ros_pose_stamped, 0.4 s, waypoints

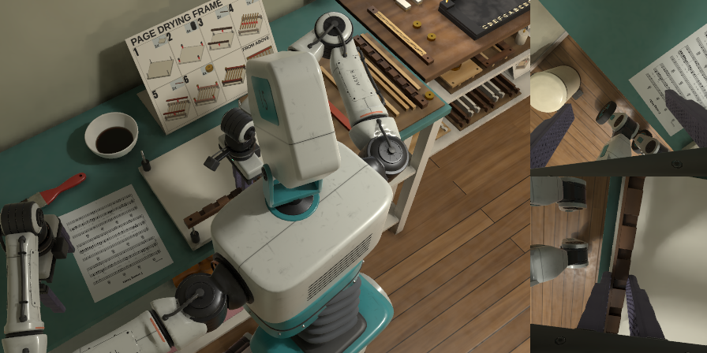R 310 -63 131, 0 0 -100, 99 -12 0, 22. L 353 405 213, 0 0 -100, 77 -64 0, 128. Base. Camera -357 416 1438, 42 -35 -84, -66 -75 -2
right_pose: {position: {x: 0.3097, y: -0.0634, z: 0.1307}, orientation: {x: 0.749, y: 0.662, z: 0.001, w: 0.000}}
right_gripper: {position: 0.0216}
left_pose: {position: {x: 0.3532, y: 0.4053, z: 0.2134}, orientation: {x: 0.905, y: 0.425, z: 0.000, w: 0.000}}
left_gripper: {position: 0.1280}
base: {forward: 0.0000, left: 0.0000, turn_left: 0.000}

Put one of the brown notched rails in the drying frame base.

right_pose: {position: {x: 0.3106, y: -0.0637, z: 0.1243}, orientation: {x: 0.750, y: 0.662, z: 0.001, w: 0.000}}
right_gripper: {position: 0.0125}
left_pose: {position: {x: 0.3530, y: 0.4054, z: 0.2135}, orientation: {x: 0.905, y: 0.425, z: 0.000, w: 0.001}}
